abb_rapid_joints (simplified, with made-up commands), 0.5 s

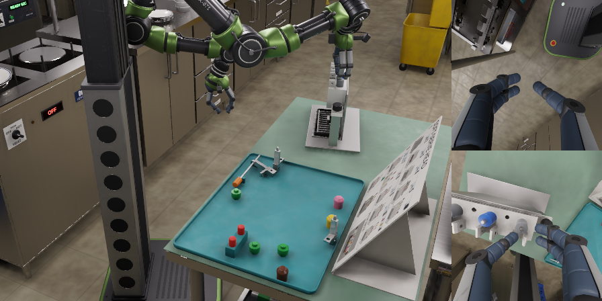R joints -17 34 75 37 -98 109, 632 14 1145, 3 -4 -100, 12 -99 4, 27, tips 0 -23 145, 12 22 146, -12 22 146. L joints 2 -27 109 0 -110 0, 250 228 910, 19 1 -98, -98 -4 -19, 20, tips 0 19 145, 12 -18 147, -12 -18 147. Torso joints 841. Base. Camera 260 -1524 1772, 0 86 -51, 100 0 0
T_ROB_R: MoveAbsJ [-17.3,34.1,75.5,37.1,-97.8,109.2], v10, fine, tool0;
T_ROB_R: g_MoveTo 27.2;
T_ROB_R: Set_thumb [0.0,-22.6,145.3];
T_ROB_R: Set_index [11.5,21.5,146.4];
T_ROB_R: Set_middle [-11.5,21.7,146.5];
T_ROB_L: MoveAbsJ [2.0,-27.4,108.8,0.1,-110.1,0.4], v10, fine, tool0;
T_ROB_L: g_MoveTo 20.3;
T_ROB_L: Set_thumb [0.0,19.0,145.3];
T_ROB_L: Set_index [11.5,-18.4,147.0];
T_ROB_L: Set_middle [-11.5,-18.4,147.0];
Set_torso [840.6];
Set_base [0.0,0.0,0.0];

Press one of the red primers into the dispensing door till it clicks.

T_ROB_R: MoveAbsJ [-11.8,18.8,97.1,39.2,-97.5,90.4], v200, fine, tool0;
T_ROB_R: g_MoveTo 27.1;
T_ROB_R: Set_thumb [0.0,-22.5,145.4];
T_ROB_R: Set_index [11.5,20.8,146.3];
T_ROB_R: Set_middle [-11.5,22.1,146.7];
T_ROB_L: g_MoveTo 20.8;
T_ROB_L: Set_thumb [0.0,19.2,145.3];
T_ROB_L: Set_index [11.5,-18.3,147.0];
T_ROB_L: Set_middle [-11.5,-18.3,147.0];
